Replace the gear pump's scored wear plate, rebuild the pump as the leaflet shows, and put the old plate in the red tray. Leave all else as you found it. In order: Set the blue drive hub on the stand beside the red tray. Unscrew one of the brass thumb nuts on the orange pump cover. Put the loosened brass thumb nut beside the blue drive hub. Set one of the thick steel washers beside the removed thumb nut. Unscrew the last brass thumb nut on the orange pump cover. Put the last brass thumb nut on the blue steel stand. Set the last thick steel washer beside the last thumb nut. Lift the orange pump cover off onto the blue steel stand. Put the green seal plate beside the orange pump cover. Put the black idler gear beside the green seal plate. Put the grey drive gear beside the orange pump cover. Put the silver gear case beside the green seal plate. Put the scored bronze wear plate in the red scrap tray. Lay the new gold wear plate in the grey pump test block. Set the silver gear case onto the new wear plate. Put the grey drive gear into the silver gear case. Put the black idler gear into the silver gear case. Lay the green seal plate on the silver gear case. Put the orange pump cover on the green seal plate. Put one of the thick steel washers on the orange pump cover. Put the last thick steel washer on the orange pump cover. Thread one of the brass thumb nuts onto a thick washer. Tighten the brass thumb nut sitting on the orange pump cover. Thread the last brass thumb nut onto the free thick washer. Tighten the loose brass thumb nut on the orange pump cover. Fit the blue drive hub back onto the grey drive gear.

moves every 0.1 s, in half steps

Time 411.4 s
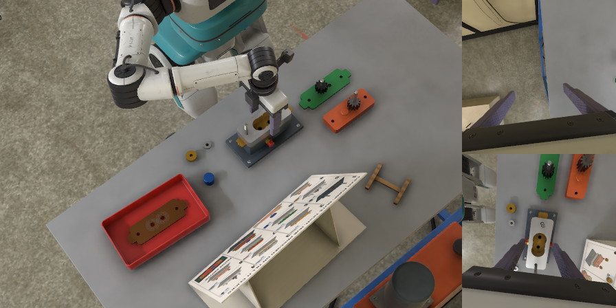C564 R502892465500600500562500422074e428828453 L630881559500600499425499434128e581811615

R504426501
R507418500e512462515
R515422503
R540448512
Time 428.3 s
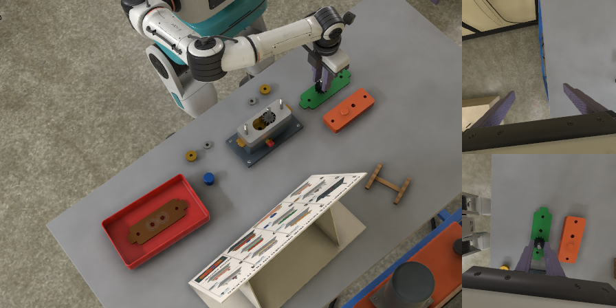C564 R541901497500600500562500422026e472827469 L630881559500600499425499434128e581811615

hold
R500500500
hold
hold
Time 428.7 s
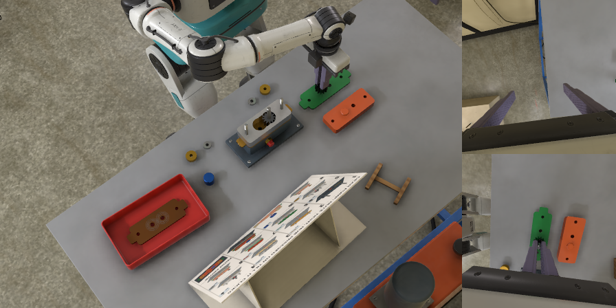C564 R541901497500600500562500422009e472827469 L630881559500600499425499434128e581811615

hold
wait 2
R500494500
R500488500
R500486500
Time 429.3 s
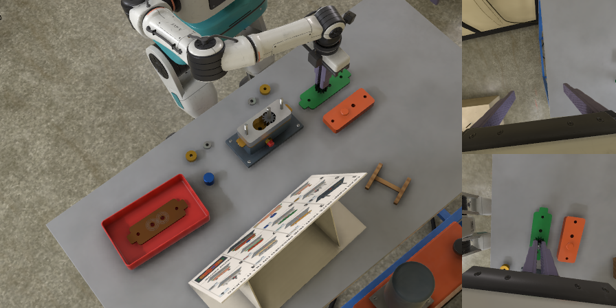C564 R541900497500600500562500422009e472827469 L630881559500600499425499434128e581811615

R498484499
R499472497
R501460498
R501448503
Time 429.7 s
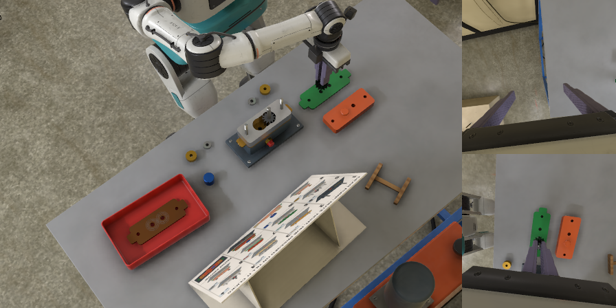C564 R541895497500600500562500422009e471825470 L630881559500600499425499434128e581811615

R499434504
R499426502e493464517
R498424499
R498422496
